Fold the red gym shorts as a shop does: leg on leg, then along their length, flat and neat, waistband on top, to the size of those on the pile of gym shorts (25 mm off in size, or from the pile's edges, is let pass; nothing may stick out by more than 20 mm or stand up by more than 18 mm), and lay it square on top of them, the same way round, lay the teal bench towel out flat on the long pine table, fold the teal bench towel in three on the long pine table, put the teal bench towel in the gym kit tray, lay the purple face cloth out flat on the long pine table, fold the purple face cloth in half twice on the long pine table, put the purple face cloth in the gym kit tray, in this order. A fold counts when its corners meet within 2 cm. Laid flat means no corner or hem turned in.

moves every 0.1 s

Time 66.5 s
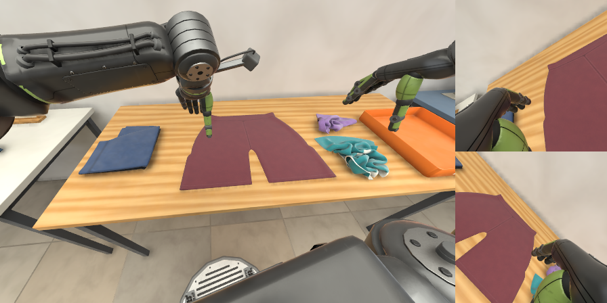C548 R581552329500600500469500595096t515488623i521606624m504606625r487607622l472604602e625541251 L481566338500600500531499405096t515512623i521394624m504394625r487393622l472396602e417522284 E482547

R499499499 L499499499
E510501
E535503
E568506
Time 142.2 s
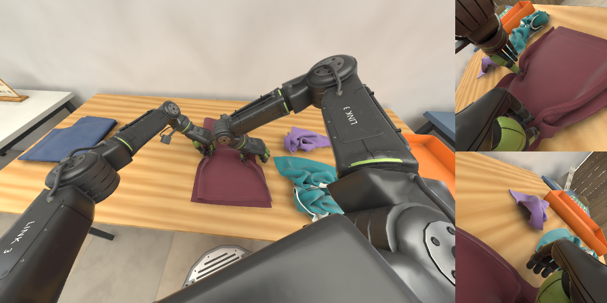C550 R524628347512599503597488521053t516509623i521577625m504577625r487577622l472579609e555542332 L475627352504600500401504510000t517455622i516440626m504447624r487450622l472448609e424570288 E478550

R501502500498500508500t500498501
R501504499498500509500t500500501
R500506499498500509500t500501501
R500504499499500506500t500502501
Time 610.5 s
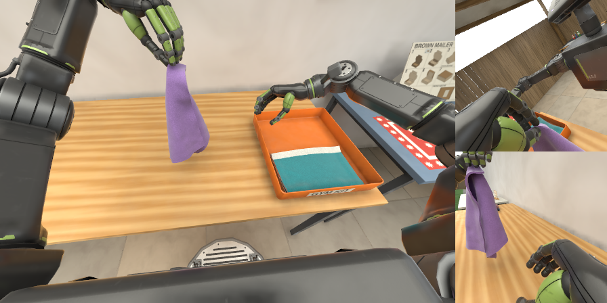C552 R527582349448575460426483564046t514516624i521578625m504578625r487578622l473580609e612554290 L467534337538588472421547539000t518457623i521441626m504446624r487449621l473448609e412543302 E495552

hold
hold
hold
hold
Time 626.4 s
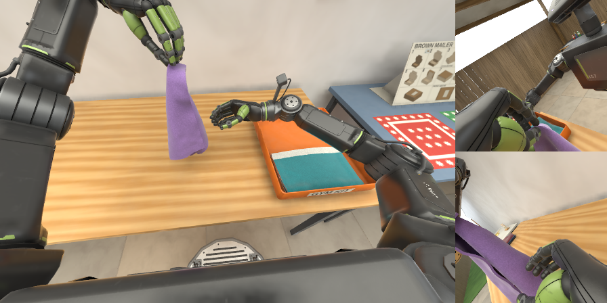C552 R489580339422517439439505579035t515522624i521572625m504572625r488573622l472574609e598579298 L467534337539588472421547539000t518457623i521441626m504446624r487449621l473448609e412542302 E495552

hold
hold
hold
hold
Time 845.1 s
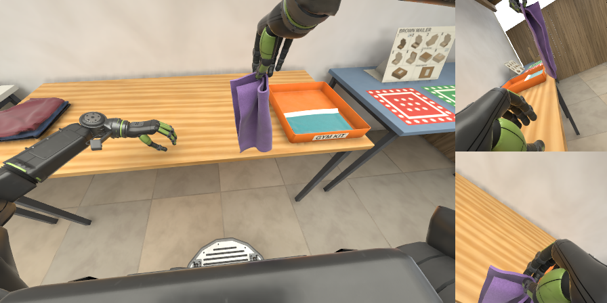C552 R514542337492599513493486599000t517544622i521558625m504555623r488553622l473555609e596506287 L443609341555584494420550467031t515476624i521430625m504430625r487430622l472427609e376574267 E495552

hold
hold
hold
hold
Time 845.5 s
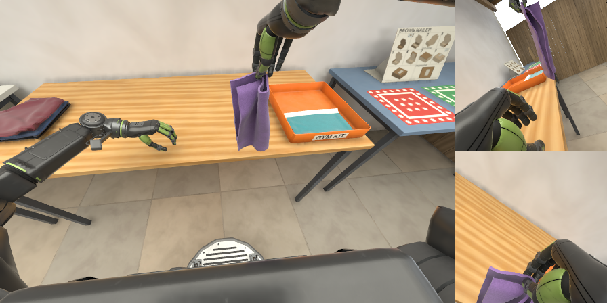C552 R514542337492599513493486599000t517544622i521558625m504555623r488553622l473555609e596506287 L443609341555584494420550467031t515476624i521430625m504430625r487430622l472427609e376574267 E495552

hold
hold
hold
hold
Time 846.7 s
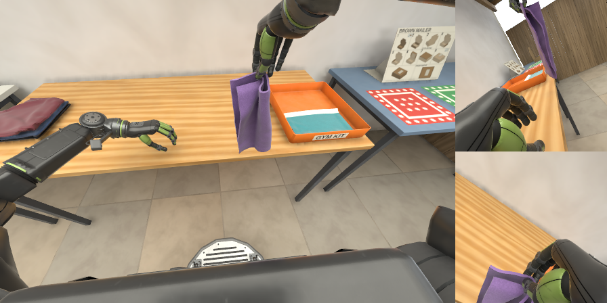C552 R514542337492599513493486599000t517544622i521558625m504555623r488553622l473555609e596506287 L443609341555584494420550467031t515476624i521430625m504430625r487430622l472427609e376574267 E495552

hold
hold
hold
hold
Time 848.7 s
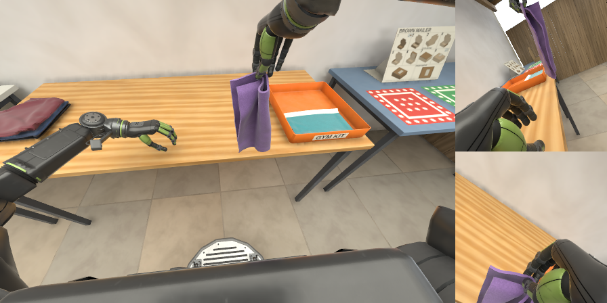C552 R514542337492599513493486599000t517544622i521558625m504555623r488553622l473555609e596506287 L443609341555584494420550467031t515476624i521430625m504430625r487430622l472427609e376574267 E495552

hold
hold
hold
hold
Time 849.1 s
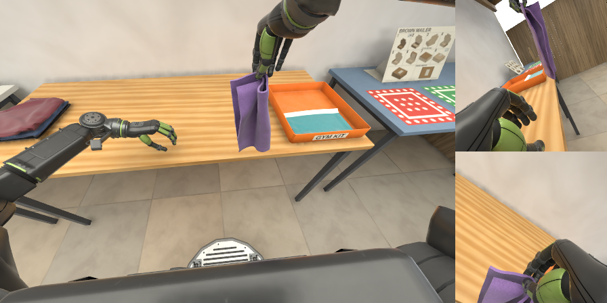C552 R514542337492599513493486599000t517544622i521558625m504555623r488553622l473555609e596506287 L443609341555584494420550467031t515476624i521430625m504430625r487430622l472427609e376574267 E495552

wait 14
R501502498500499500500
R501506497
R501508497500498500500
R501509498500498500500
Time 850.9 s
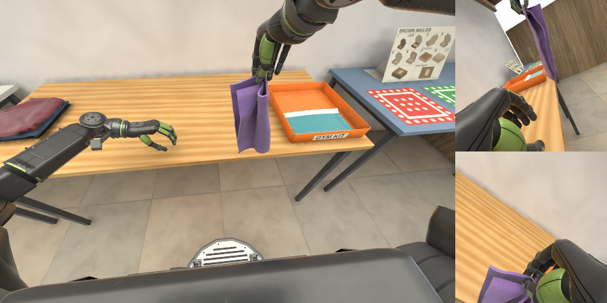C552 R514545336492599513491486599000t517544622i521558625m504555623r488553622l473555609e596507288 L443609341555584494420550467031t515476624i521430625m504430625r487430622l472427609e376574267 E495552

R502509498500498500500
R502510498500498500500
R501510497500498500500
R501511497500498500500
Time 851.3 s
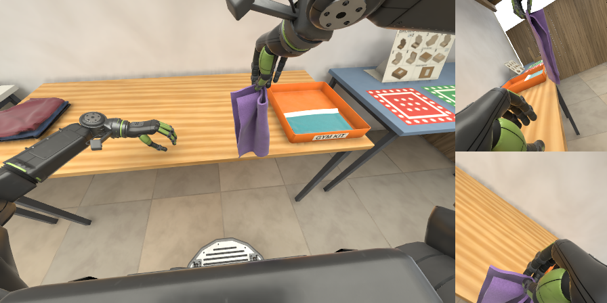C552 R514549336492599513488486598000t517544622i521558625m504555623r488553622l473555609e598510288 L443609341555584494420550467031t515476624i521430625m504430625r487430622l472427609e376574267 E495552

R501511498500497500500
R501512499499497500500
R501513499499497500500
R501513498500497500500
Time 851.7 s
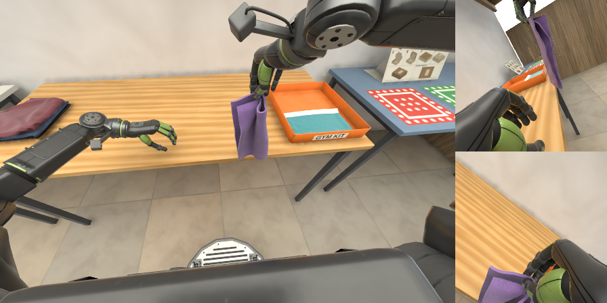C552 R514555335491599511484487598000t517544622i521558625m504555623r488553622l473555609e599513289 L443609341555584494420550467031t515476624i521430625m504430625r487430622l472427609e376574267 E495552

R501514498500497500500
R501514499e503505501
R501514499500498500500e503505501
R501514499500497500500e503507502
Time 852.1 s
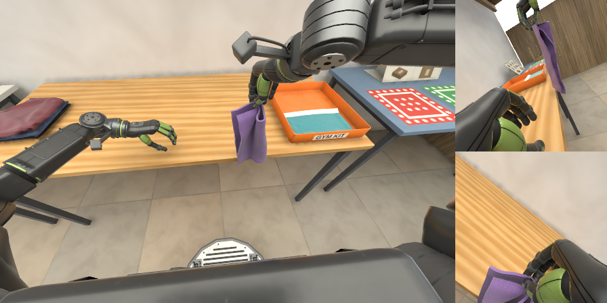C552 R514561335491599511480487597000t517544622i521558625m504555623r488553622l473555609e601515290 L443609341555584494420550467031t515476624i521430625m504430625r487430622l472427609e376574267 E495552

R501516500499496500500e503508503
R501517500499496500500
R501518500499497500500
R501518501499497500500
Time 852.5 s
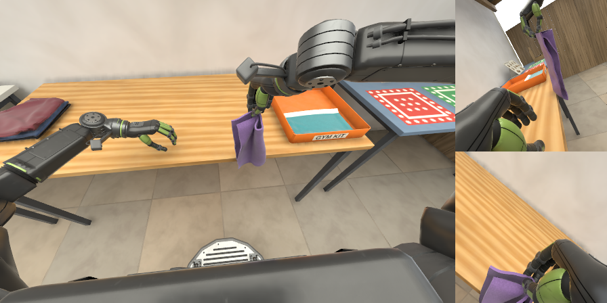C552 R514569335491599509475489596000t518544622i521558625m504555623r488553622l473555609e602519291 L443610341554584494420550467031t515476624i521430625m504430625r487430622l472427609e376574267 E495552

R501516502499497500500
R500514502499497500500
R500512502499497500500
R501509504499497500500
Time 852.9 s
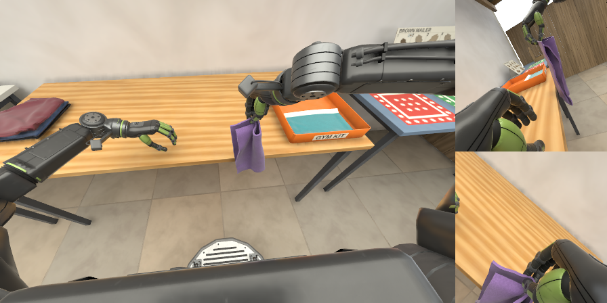C552 R514576337490599507470491595000t518544622i521558625m504555623r488553622l473555609e603523293 L443610341554584494420550467031t515476624i521430625m504430625r487430622l472427609e376574267 E495552

R501506507499498500500
R500503511499499499500
R499502514498499499500
R499502517
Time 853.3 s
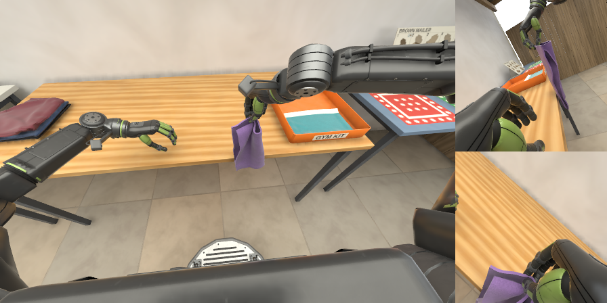C552 R514578341491600504468494595000t518544622i521558625m504555623r488553622l473555609e601525295 L443609341554584494420550467031t515476624i521430625m504430625r487430622l472427609e376574267 E495552

R499502517499499500500e494500505
R500502515
R500501513500500500500
R500502513
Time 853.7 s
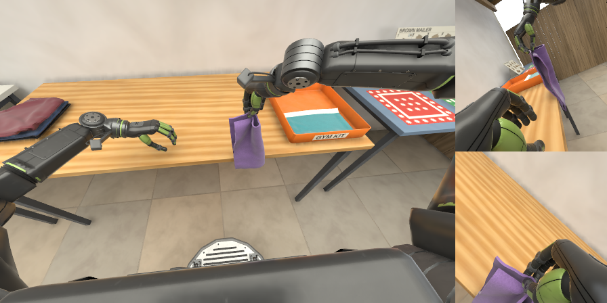C552 R514579348492600502467495594000t518544622i521558625m504555623r488553622l473555609e599525297 L443609341554584494420550467031t515476624i521430625m504430625r487430622l472427609e376574267 E495552

R500502513499500500500
R500502513
R500501512
R500501511500500499500
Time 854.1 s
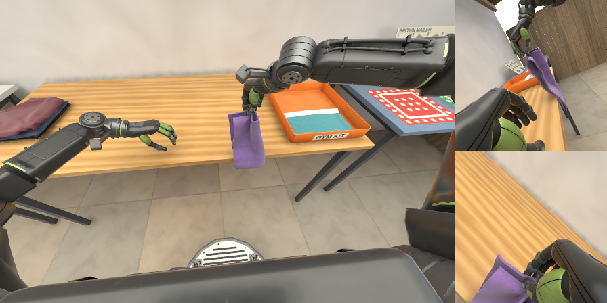C552 R513581354492600501467496594000t518544622i521558625m504555623r488553622l473555609e597526299 L443609341554584494420550467031t515476624i521430625m504430625r487430622l472427609e376574267 E495552

R499500510
R499501509500500500500
R500501509
R500501509499500500500
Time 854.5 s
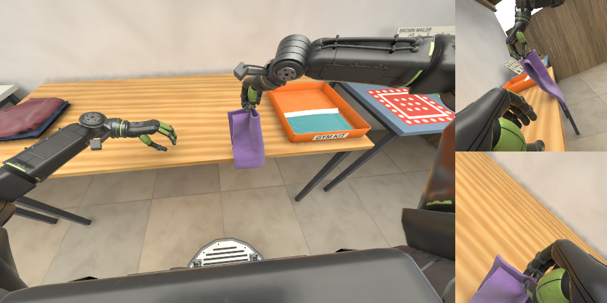C552 R513581359492600501467497594000t518544622i521558625m504555623r488553622l473555609e595527301 L443609341555584494420550467031t515476624i521430625m504430625r487430622l472427609e376574267 E495552

R500500508e493498504
R500499507
R501499504
hold
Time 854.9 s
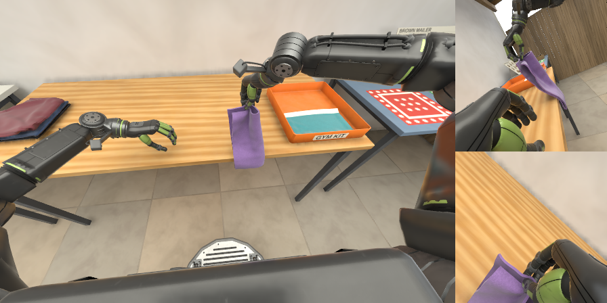C552 R512582362493600499467498594000t518544622i521558625m504555623r488553622l473555609e593527302 L443609341555584494420550467031t515476624i521430625m504430625r487430622l472427609e376574267 E495552

hold
hold
hold
hold
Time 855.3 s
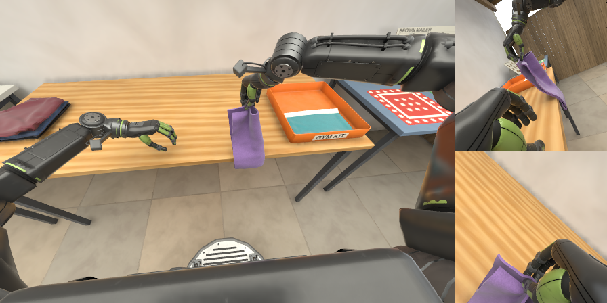C552 R512582362493600500467498594000t518544622i521558625m504555623r488553622l473555609e593527302 L443609341555584494420550467031t515476624i521430625m504430625r487430622l472427609e376574267 E495552

hold
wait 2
R500500502
R500502505
R499503506499500500500
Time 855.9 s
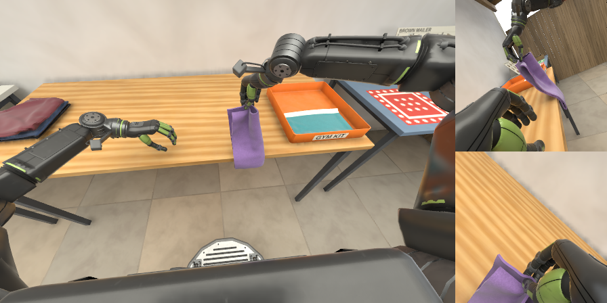C552 R512583363493600499467498594000t518544622i521558625m504555623r488553622l473555609e593527303 L443609341554584494420550467031t515476624i521430625m504430625r487430622l472427609e376574267 E495552

R500503507
R500504507
R500504508
R500504508
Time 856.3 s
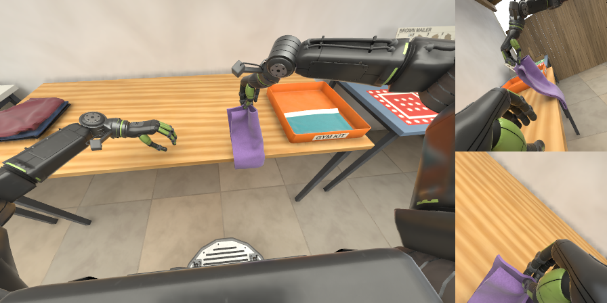C552 R512585367493600499467499594000t518544622i521558625m504555623r488553622l473555609e591529304 L443609341555584494420550467031t515476624i521430625m504430625r487430622l472427609e376574267 E495552

R500504509500500500500
R500505509
R500505510
R500506510500500499500
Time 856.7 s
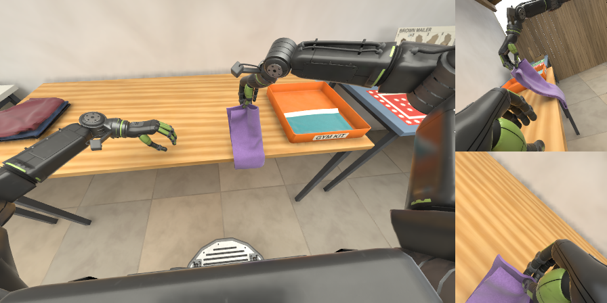C552 R511588371493600498467499594000t518544622i521558625m504555623r488553622l473555609e589530306 L443609341554584494420550467031t515476624i521430625m504430625r487430622l472427609e376574267 E495552

R499507509499500499500
R499507510
R500506510
R500507510500500500500
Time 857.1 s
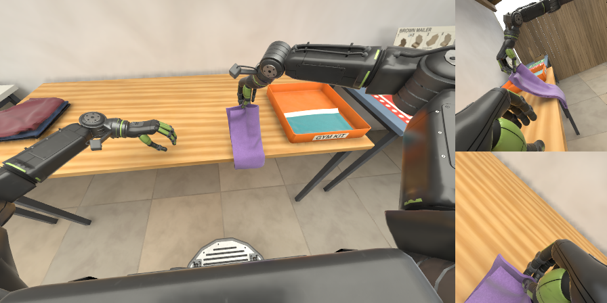C552 R511591376494600497467501594000t518544622i521558625m504555623r488553622l473555609e585533309 L443609341554584494420550467031t515476624i521430625m504430625r487430622l472427609e376574267 E495552

R500508510e491503505
R499508510500500500500
R499508510499500500500
R500508510
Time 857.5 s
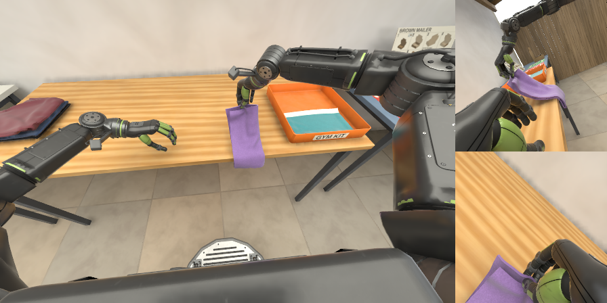C552 R510595381494600495467503594000t518544622i521558625m504555623r488553622l473555609e582535311 L443609341555584494420550467031t515476624i521430625m504430625r487430622l472427609e376574267 E495552

R500509511
R500509511500500500500
R500509510
R499509509500500500500
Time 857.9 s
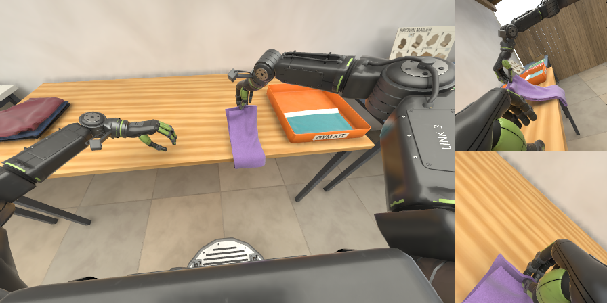C552 R509600385494600495467503594000t518544622i521558625m504555623r488553622l473555609e578538313 L443609341554584494420550467031t515476624i521430625m504430625r487430622l472427609e376574267 E495552

R499510509499500499500
R500510510
R500511509
R500511508
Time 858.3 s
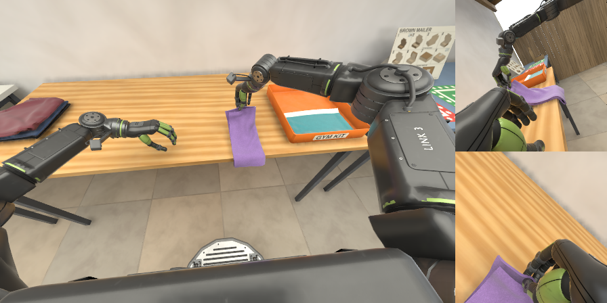C552 R509605390495600493467505594000t518544622i521558625m504555623r488553622l473555609e574542315 L443609341555584494420550467031t515476624i521430625m504430625r487430622l472427609e376574267 E495552

R500511508500500500500
R500510508
R500510507499500500500
R500510507
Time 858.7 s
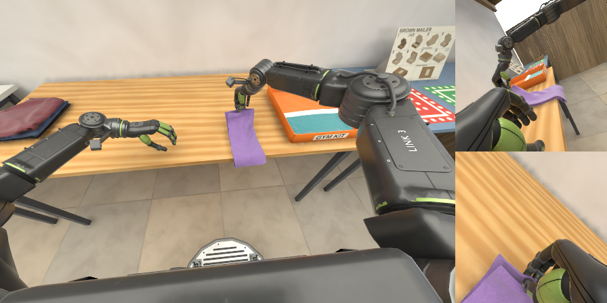C552 R509610393495600492467506594000t518544622i521558625m504555623r488553622l473555609e570546316 L443609341555584494420550467031t515476624i521430625m504430625r487430622l472427609e376574267 E495552

R500511507
R500510506
R500510506
R500509505
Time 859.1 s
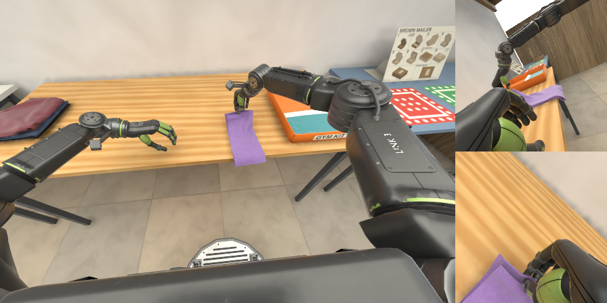C552 R508615397495600492467506594000t518544622i521558625m504555623r488553622l473555609e566550317 L443609341555584494420550467031t515476624i521430625m504430625r487430622l472427609e376574267 E495552

R500510505
R501510504500500499500
R501509504
R501508503
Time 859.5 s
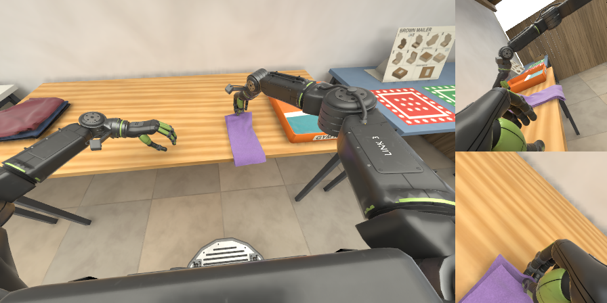C552 R508619399496600492467507594000t518544622i521558625m504555623r488553622l473555609e562554318 L443609341555584494420550467031t515476624i521430625m504430625r487430622l472427609e376574267 E495552

R501508503e490504501
R500508502e490504501
R501507502
R501508501
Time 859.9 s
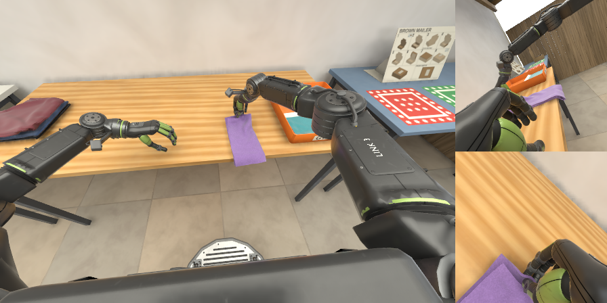C552 R508624400496600492467507594000t518544622i521558625m504555623r488553622l473555609e559556318 L443610341555584494420550467031t515476624i521430625m504430625r487430622l472427609e376574267 E495552

R500505501
hold
R501500499
hold
hold
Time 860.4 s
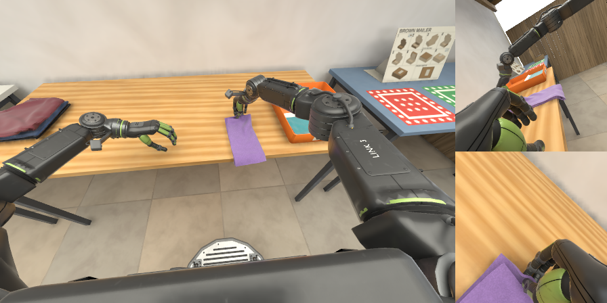C552 R508625401496600492467507594000t518544622i521558625m504555623r488553622l473555609e558558318 L443610341555584494420550467031t515476624i521430625m504430625r487430622l472427609e376574267 E495552

R501500500500501500500
R501501502
R500502502
R500502502500501501500
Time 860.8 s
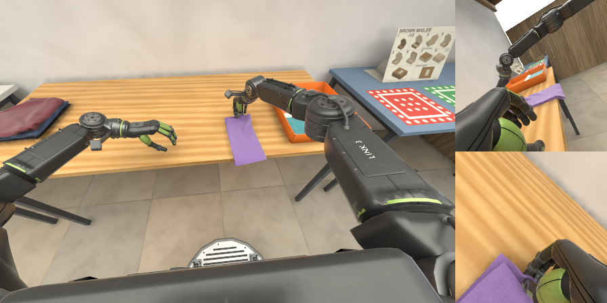C552 R507626402496600491468507594000t517544622i521558625m504555623r488553622l473555609e556559318 L443610341555584494420550467031t515476624i521430625m504430625r487430622l472427609e376574267 E495552

R501502502
R501501502500501500500
hold
hold
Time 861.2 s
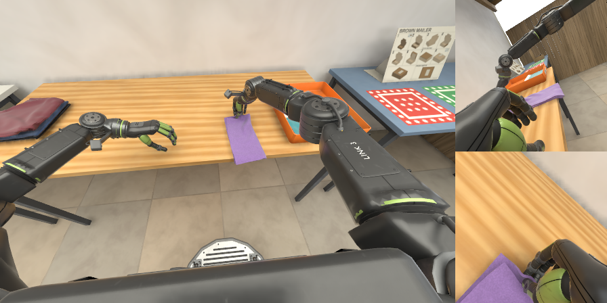C552 R507627403495600491469507595000t517544622i521558625m504555623r488553622l473555609e553561318 L443610341555584494420550467031t515476624i521430625m504430625r487430622l472427609e376574267 E495552

hold
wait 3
R502498498
hold
hold
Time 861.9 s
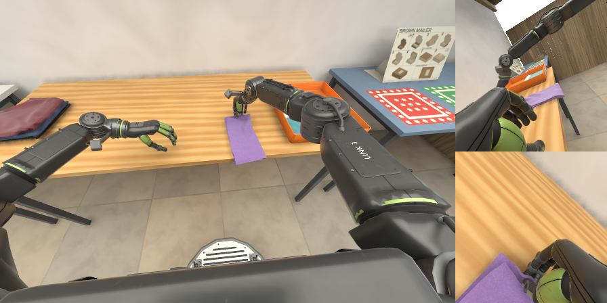C552 R508627403496600491469507595000t517544622i521558625m504555623r488553622l473555609e554560318 L443610341555584494420550467031t515476624i521430625m504430625r487430622l472427609e376574267 E495552

hold
Rt500511496i500490497
Rt499510496m500499500
Rt499506498i500493498m500500501r500502500l500502500
R501499499500501500500t498496501i500499499m500504501r500506500l499506500
R501498499t497489502i500503500m500506501r500508499l500507500
R501498499500501500500t497486502i500505500m500507501r500508500l499509500
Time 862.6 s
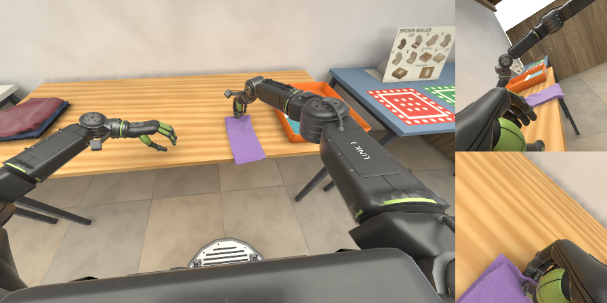C552 R508627403496600491470507595007t516538623i521559625m504560625r488559621l472561609e553560318 L443610341555584494420550467031t515476624i521430625m504430625r487430622l472427609e376574267 E495552

R501497499501502500500t498486502i500509501m500507501r500508500l500508500
R501497499501503500500t500492500i500506500r500506500l500507500
R501496499501503500500t500493500i500507500m500507500r500508500l501507500
R500496499501502501500t501497500i500504500m500504500r500505500
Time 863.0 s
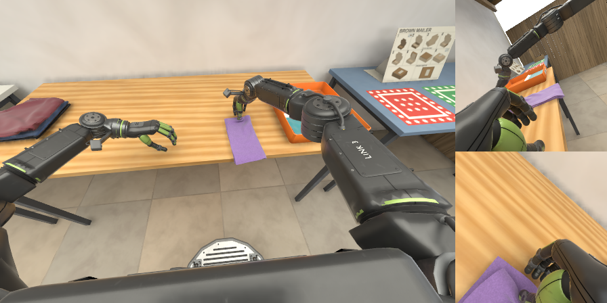C552 R507626403495600492474506596026t515526624i521567625m504567625r487568621l473570609e554559318 L443610341555584494420550467031t515476624i521430625m504430625r487430622l472427609e376574267 E495552

R500495499501502501500t500494500i500506500m500507500r500507500l500506500
R501494499501503500500t500495500i500505500r500505500l500505500
R500492498501502500500t500495500m500505500r500505500l500505500
R500491497501502501500t500496500i500504500m500504500r500503500l500504500
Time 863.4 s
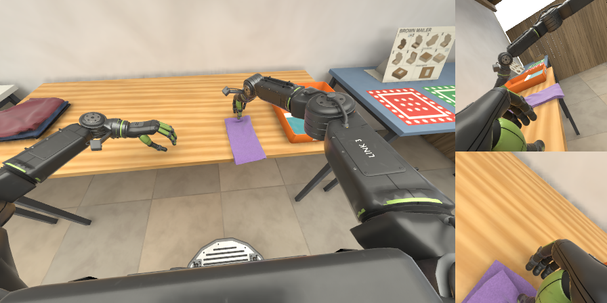C552 R507623404494600494477504597038t515521624i521573625m504573625r487574622l473576609e555558318 L443610341555584494420550467031t515476624i521430625m504430625r487430622l472427609e376574267 E495552

R500492496501502500500m500502500r500502500
R501492497501502500500m500501500
hold
hold
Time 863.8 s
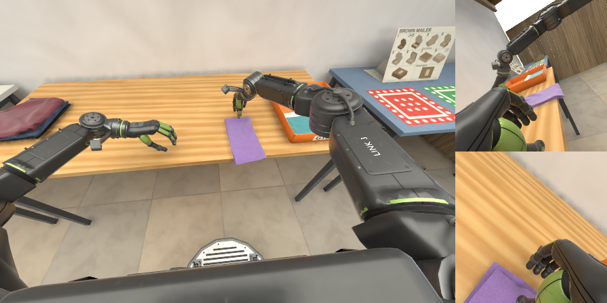C552 R507621403494600495479503598042t515519624i521575625m504575625r487575622l473578609e557555318 L443610341555584494420550467031t515476624i521430625m504430625r487430622l472427609e376574267 E495552

R500499498
hold
hold
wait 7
R501501499501500500500t500499500
